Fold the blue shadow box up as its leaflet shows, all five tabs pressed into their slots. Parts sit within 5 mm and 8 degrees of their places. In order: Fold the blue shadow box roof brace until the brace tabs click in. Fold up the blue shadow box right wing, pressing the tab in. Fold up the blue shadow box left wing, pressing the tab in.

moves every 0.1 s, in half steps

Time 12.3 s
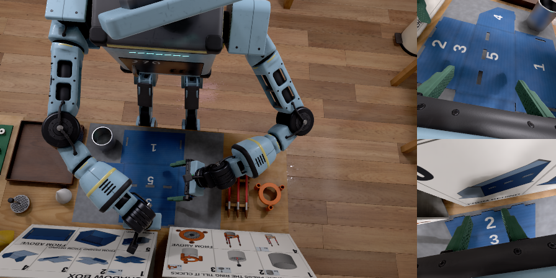C569 R474790283499600500400499502052e422716336 L493790320423564502503500600110e596748366

R499514496 L497532497
R499512498 L496524499
R499512498 L498516500
R499514498 L498508500
R500514498 L500506498
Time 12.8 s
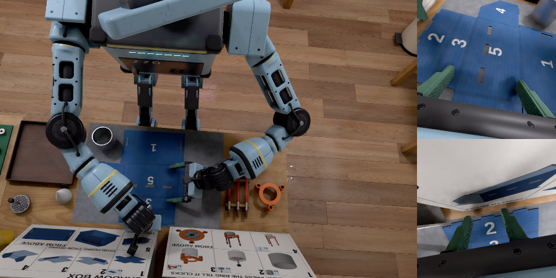C569 R474794282499600500400499502052e424718337 L493795319423564502503500600110e594751367

R500512498 L500506498
R500508498 L500508500
R499506498 L500510502
hold
L502510500
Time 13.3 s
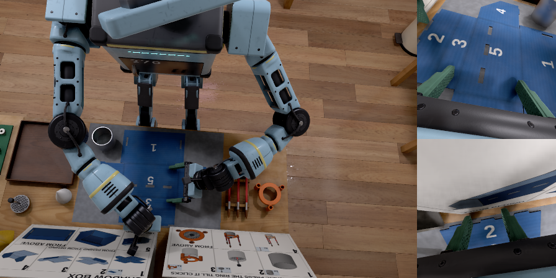C569 R474796282499600500400499502052e425720337 L492795319423563502503500600110e594751367

hold
hold
R500504498500502498500
R499510498
R498510500
R500508500
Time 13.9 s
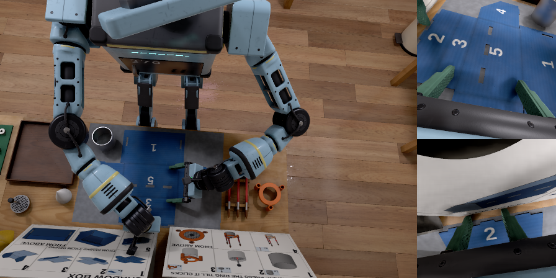C569 R474797282500600500400500503052e425721337 L492795319423563502503500600110e594751367

hold
R501502502
R501502506
hold
R499504504
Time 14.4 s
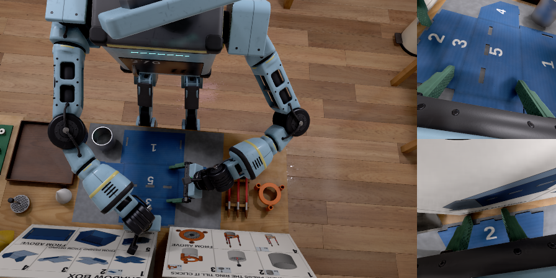C569 R474798282500600500400500503052e424721337 L492795319423563502503500600110e594751367

R499504504
hold
hold
R501500504
R501496504
R499492504
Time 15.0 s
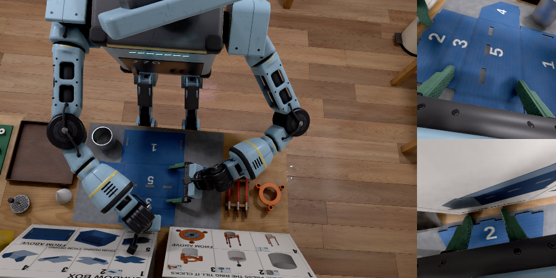C569 R474797283500600500400500503052e424720337 L492795319423563502503500600110e594751367

R499490504
R501490504
R501490502
R501488504
R500486502
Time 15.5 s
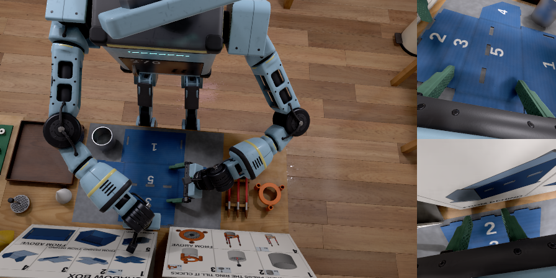C569 R474794284500600500400500503052e422719337 L492795319423563502503500600110e594751367

R501488502
R501490502
R499490504
R499488506
R501488506
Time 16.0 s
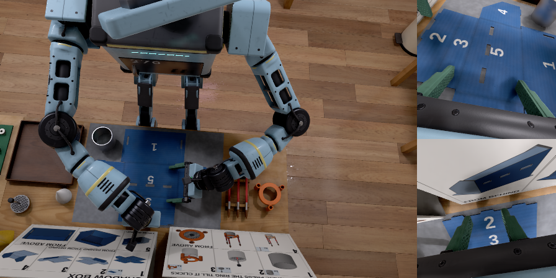C569 R474791285500600500400500503052e420717336 L492795319423563502503500600110e594751367

R501488506
R501490506
R499492506
R500494508500500500500
R501494506
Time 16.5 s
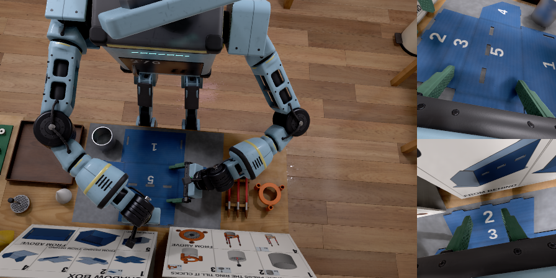C569 R474789287500600500400500503052e417715336 L492795319423563502503500600110e594751367

R501496504
hold
hold
hold
R498506491500502500500 L501504502500502498500
R496512483 L502496500
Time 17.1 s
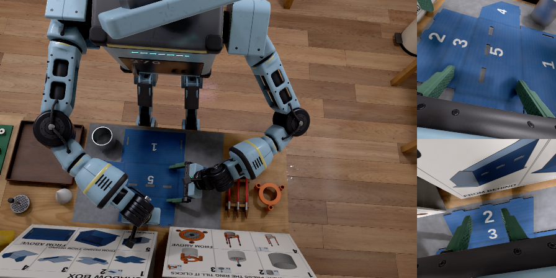C569 R474789286500600500400500504052e417715336 L493795319423564503504500600110e594751367

R497520479502502500500 L496494493500502498500
R498522481 L487492487
R499524485 L483498484
R498522489 L483500484
R499520496 L491504488
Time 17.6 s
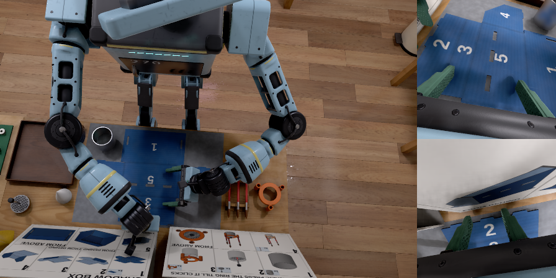C569 R473795282500600501400500505052e423719337 L489794316423564503504500600110e590751364

R500516500 L497508493
R500512500 L498510500
R500510500 L498510501
R500510500 L500512502
R500510500 L502514500
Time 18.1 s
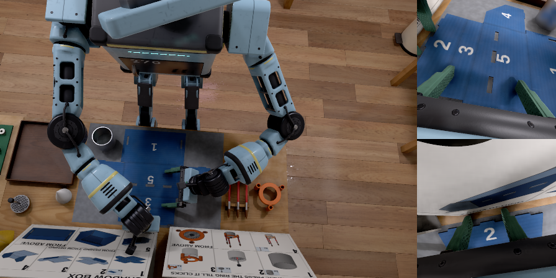C569 R473798282500600501400500504052e424721337 L489795315423563503504500600110e589752363

R500506500
R500506502
R501506504500500500500
R501506506
R500504508
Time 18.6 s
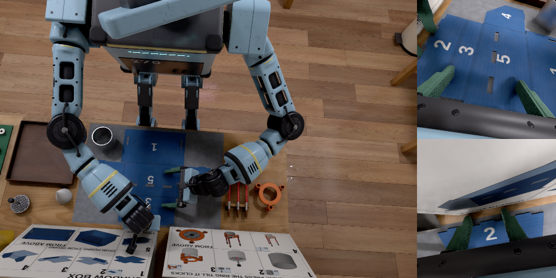C569 R473798283500600500400500504052e423721337 L489795315423563503504500600110e589752363

R501504506
hold
L503514503
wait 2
R501502504
R501500504
R501498504
R501494504
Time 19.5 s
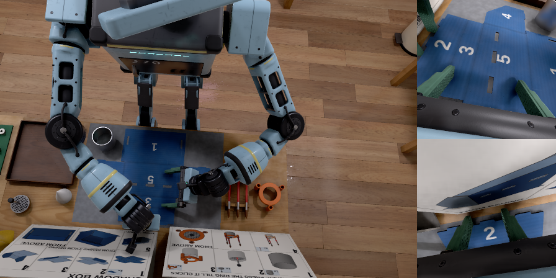C569 R473797283500600500400500505052e423720337 L489795315422563503504500600110e589752363

R501492504
R503492503
R503492503
R503490505
R501490504
